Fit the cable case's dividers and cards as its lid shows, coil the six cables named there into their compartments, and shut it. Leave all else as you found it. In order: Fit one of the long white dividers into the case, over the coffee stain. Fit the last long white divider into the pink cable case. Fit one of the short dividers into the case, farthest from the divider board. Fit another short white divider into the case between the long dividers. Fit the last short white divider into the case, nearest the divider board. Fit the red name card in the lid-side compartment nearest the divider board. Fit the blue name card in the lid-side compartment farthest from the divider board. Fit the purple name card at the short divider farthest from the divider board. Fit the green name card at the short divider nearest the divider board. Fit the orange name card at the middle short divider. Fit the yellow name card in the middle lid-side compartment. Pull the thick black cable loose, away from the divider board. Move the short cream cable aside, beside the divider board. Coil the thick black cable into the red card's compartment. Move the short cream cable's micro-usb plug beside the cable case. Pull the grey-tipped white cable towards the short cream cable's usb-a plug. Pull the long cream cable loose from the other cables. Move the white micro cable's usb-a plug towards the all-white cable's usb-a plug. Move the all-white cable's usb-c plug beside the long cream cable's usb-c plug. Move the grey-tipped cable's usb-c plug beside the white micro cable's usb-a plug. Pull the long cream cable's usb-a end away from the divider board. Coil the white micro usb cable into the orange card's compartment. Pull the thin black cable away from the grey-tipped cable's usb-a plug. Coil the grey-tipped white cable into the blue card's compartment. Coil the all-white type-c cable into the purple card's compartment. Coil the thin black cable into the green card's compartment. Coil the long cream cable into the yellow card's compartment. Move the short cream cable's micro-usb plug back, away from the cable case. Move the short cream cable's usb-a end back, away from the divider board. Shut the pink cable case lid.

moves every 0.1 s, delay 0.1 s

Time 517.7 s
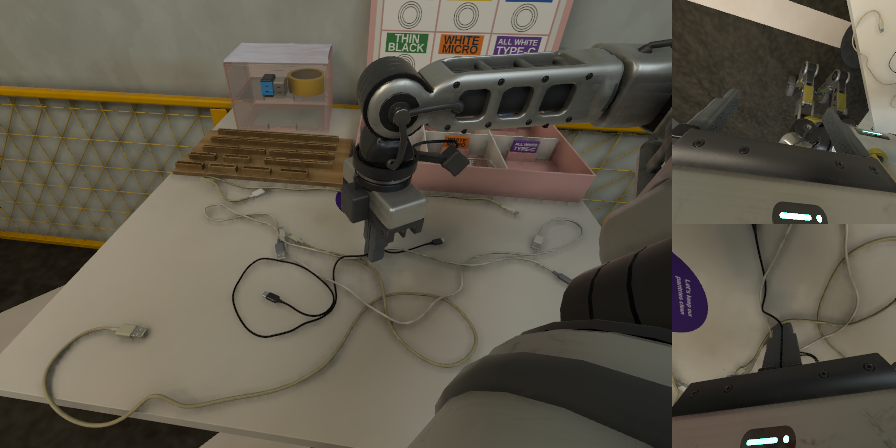C542 R513582323500600500541500409000e584524324 L404488211500600500577500564110e434468155 E460542

R508509488
hold
hold
R500499500
R500491500
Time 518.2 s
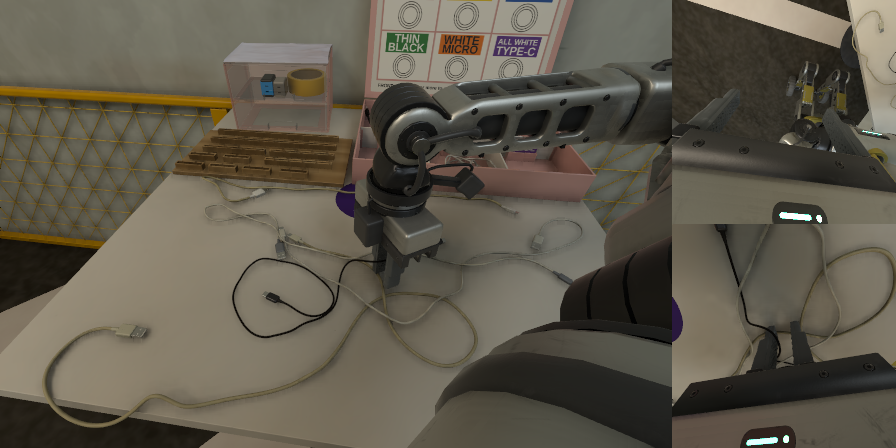C542 R516585318501600498541498409018e588526322 L404488211500600500577500564110e434468155 E460542

R500482500
R500474500
R500470500
R500474501
R500482500
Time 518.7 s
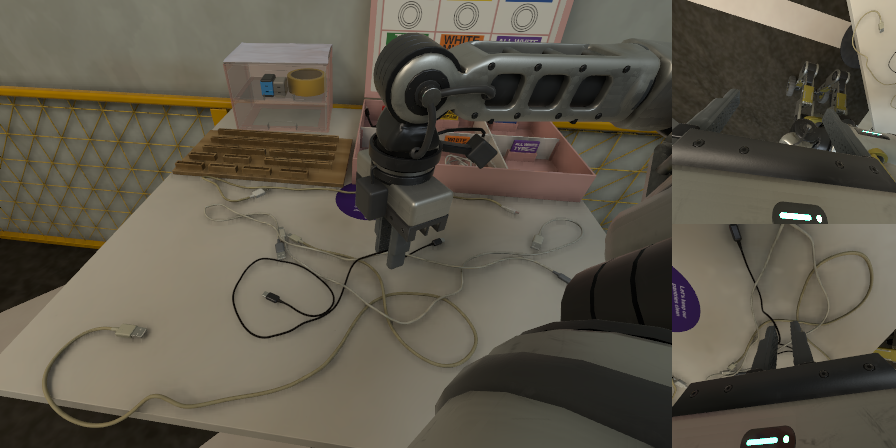C542 R516574318501600499541498409018e588525321 L404488211500600500577500564110e434468155 E460542

R500492500
hold
R500500500
hold
hold
